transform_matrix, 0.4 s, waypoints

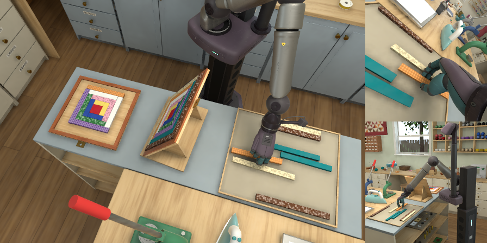R 346 506 912, 0 0 -100, 87 49 0, 17, tips 15 31 124, 24 63 125, 6 63 125, -10 40 60, -21 40 54. Base. Camera 819 525 1894, -33 -31 -89, -70 72 1
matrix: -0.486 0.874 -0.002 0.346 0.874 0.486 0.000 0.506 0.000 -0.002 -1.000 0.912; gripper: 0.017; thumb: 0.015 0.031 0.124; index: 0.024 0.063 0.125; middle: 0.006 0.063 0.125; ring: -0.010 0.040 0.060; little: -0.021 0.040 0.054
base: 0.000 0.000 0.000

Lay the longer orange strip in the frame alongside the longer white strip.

matrix: -0.486 0.874 -0.002 0.346 0.874 0.486 0.000 0.505 0.001 -0.002 -1.000 0.955; gripper: 0.003; thumb: 0.016 0.043 0.121; index: 0.023 0.059 0.124; middle: 0.005 0.056 0.123; ring: -0.010 0.041 0.057; little: -0.021 0.041 0.052
